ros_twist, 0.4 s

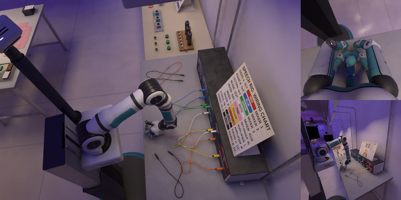R 319 152 864, -63 25 -74, 77 32 -55, 21, tips 0 -24 147, 23 -8 147, 6 7 145, 12 -17 93, -9 -4 145. Base. Camera 360 -472 2225, 2 54 -84, 96 -23 -13

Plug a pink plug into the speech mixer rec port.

twist: {linear: {x: 0.000, y: 0.001, z: 0.000}, angular: {x: 0.00, y: 0.00, z: 0.00}}
gripper: {position: 0.019}
thumb: {thumb_x: 0.000, thumb_y: 0.000, thumb_z: 0.000}
index: {index_x: 0.000, index_y: 0.000, index_z: 0.000}
middle: {middle_x: 0.003, middle_y: 0.011, middle_z: 0.006}
ring: {ring_x: 0.000, ring_y: 0.000, ring_z: 0.000}
little: {little_x: -0.015, little_y: 0.001, little_z: 0.009}
cmd_vel: {linear: {x: 0.000, y: 0.000}, angular: {z: 0.000}}
